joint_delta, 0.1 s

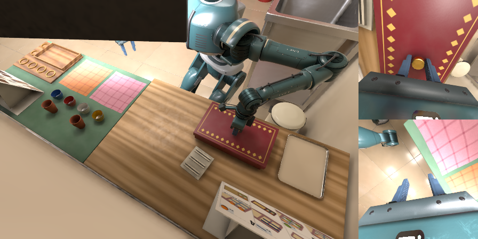R joints 84 73 -80 124 92 -95 -44, 361 -303 111, -1 0 -100, 100 7 -1, 50. L joints 80 116 -86 135 89 -83 -47, 223 440 76, 0 1 -100, -92 -40 -1, 35. Torso joints 305. Base. Camera 628 627 785, -28 -46 -85, -81 58 -5

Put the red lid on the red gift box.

L501501504502503496501515 B500500500
